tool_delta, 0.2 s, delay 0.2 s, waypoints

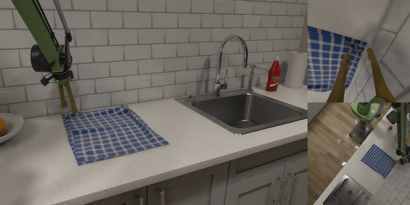R -380 395 1053, 1 97 25, -82 -13 56, 57. Camera 1352, 0 33 94, 100 -1 0

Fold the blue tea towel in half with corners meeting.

R501497502501502473486
